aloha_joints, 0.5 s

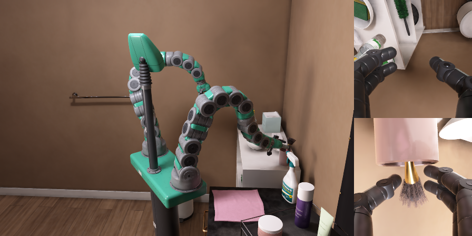R joints 15 8 2 36 -19 -17 -89, 706 -308 184, 91 2 -40, -2 100 0, 30, tips 0 -24 146, 12 22 147, -12 23 147. L joints -24 -5 16 27 -39 24 -12, 456 164 385, 34 -4 -94, -64 73 -26, 44, tips 0 31 145, 12 -30 147, -12 -30 147. Camera -627 -1498 1095, 41 83 -38, 88 -47 -6
[-0.413, -0.094, 0.273, 0.475, -0.683, 0.420, -0.211, 0.35, 0.000, 0.031, 0.145, 0.012, -0.030, 0.147, -0.012, -0.030, 0.147, 0.271, 0.138, 0.037, 0.621, -0.339, -0.301, -1.556, 0.24, 0.000, -0.024, 0.146, 0.012, 0.022, 0.147, -0.012, 0.023, 0.147]

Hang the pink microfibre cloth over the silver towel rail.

[-0.413, -0.094, 0.273, 0.475, -0.683, 0.420, -0.212, 0.35, 0.000, 0.031, 0.146, 0.012, -0.030, 0.147, -0.012, -0.030, 0.147, 0.273, 0.053, 0.084, 0.609, -0.412, -0.128, -1.509, 0.32, 0.000, -0.029, 0.146, 0.012, 0.028, 0.147, -0.012, 0.027, 0.147]
